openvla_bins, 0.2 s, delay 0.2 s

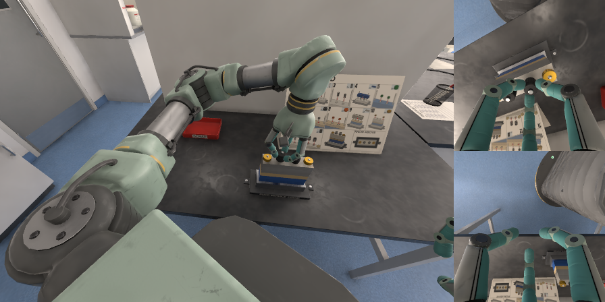R 344 179 240, 0 70 72, -80 -43 42, 41, tips 0 -29 146, 24 14 146, -24 14 146. L 163 6 476, 0 70 72, -100 -1 1, 20, tips 0 20 147, 15 -8 147, -15 -9 147. Base. Head 37 46. Camera 1330, 0 -69 -72

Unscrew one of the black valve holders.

128 128 128 128 128 128 73 128 128 128 128 128 128 128 128 128 128 127 126 128 190 193 53 128 130 127 129 128 127 127 128 127 128 128 128 128 128
